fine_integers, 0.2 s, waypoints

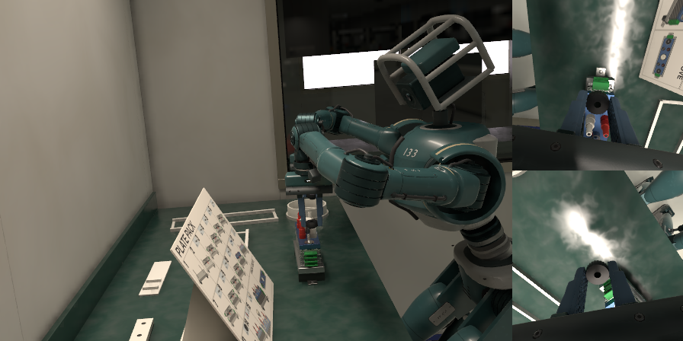R 352 -187 932, 0 0 -100, -89 46 0, 29. L 377 113 944, -1 0 -100, 99 -12 -1, 29. Base. Camera 461 1409 1365, 3 -98 -21, -100 -1 -8
35177,-18723,93231,16297,-26858,30,2873,37729,11298,94416,-23512,-20741,28,2854,0,0,0

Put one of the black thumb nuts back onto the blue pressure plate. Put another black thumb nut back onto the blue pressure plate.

35174,-18777,93163,16244,-26940,18,0,38158,9400,94479,-23456,-20922,0,45,-49,-28,1
